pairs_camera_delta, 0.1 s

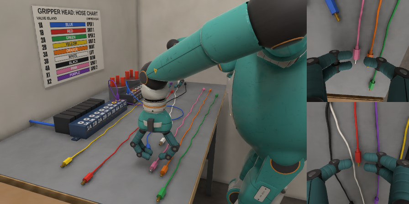R 107 -81 1357, 0 95 32, -94 -11 31, 20, tips 0 -19 129, 12 18 131, -12 18 131. L 5 156 659, 1 94 34, 95 10 -29, 20, tips 0 19 129, 12 -18 131, -12 -18 131. Base. Camera 391, -1 -95 -32

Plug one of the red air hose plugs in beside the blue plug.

R: position x=+0 y=+16 z=+7 grip=-1 thumb thumb_x=+0 thumb_y=+0 thumb_z=+1 index index_x=+0 index_y=-1 index_z=-1 middle middle_x=+0 middle_y=+1 middle_z=+0 | L: position x=-1 y=+16 z=+8 rotation rx=+0.0 ry=+2.0 rz=+1.0 grip=+1 thumb thumb_x=+0 thumb_y=+0 thumb_z=+0 index index_x=+0 index_y=+0 index_z=+0 middle middle_x=+0 middle_y=-1 middle_z=+0 | base forward=+0 left=+0 turn_left=+0.0
